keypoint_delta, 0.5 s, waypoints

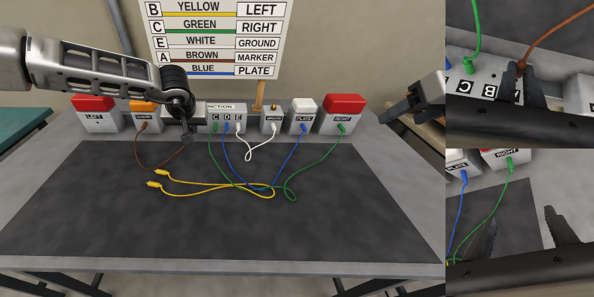R 384 214 326, 1 86 50, 100 0 -2, 66. L -95 332 445, 1 87 50, -100 0 1, 11. Base. Head 0 43. Camera 387, 0 68 73, 100 0 0

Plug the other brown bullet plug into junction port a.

R500500500 L499501508510500499488500499 B500500500
